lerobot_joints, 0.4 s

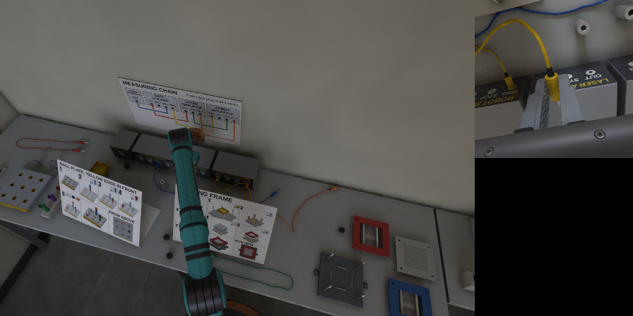R joints -11 10 80 -2 87 27, 760 133 187, 5 -2 -100, 28 96 -1, 13. Base. Camera 63 -48 1268, 57 -3 -82, -3 -100 1
{"j1.pos": -11.4, "j2.pos": 10.2, "j3.pos": 79.6, "j4.pos": -1.8, "j5.pos": 87.4, "j6.pos": 27.4, "grip.pos": 12, "forward.pos": 0.0, "left.pos": 0.0, "turn_left.pos": 0.0}

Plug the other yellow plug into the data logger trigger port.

{"j1.pos": -19.7, "j2.pos": 18.3, "j3.pos": 71.7, "j4.pos": -1.5, "j5.pos": 87.2, "j6.pos": 33.3, "grip.pos": 0, "forward.pos": 0.0, "left.pos": 0.0, "turn_left.pos": 0.0}
